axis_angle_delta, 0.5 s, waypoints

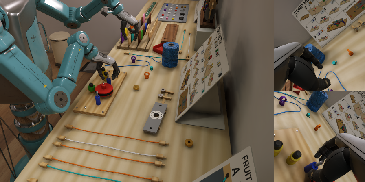R 400 4 68, 0 0 -100, 100 0 0, 31, tips 15 24 124, 22 70 125, 4 70 125. L 536 180 175, 0 0 -100, -95 30 0, 17, tips 15 -25 124, 15 -69 126, 7 -44 74. Base. Camera 376 -909 643, 14 79 -59, 98 -18 -1

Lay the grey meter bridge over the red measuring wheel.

right position: 0.0 0.1 4.2; rotation: -0.03 0.09 -1.00 0.9; gripper: 3.1; thumb: 0.0 0.0 0.0; index: 0.0 0.0 0.0
left gripper: 1.6; thumb: 0.0 -0.1 0.0; index: 0.0 0.0 0.0; middle: 0.0 0.0 0.0
base: 0.0 0.0 0.0
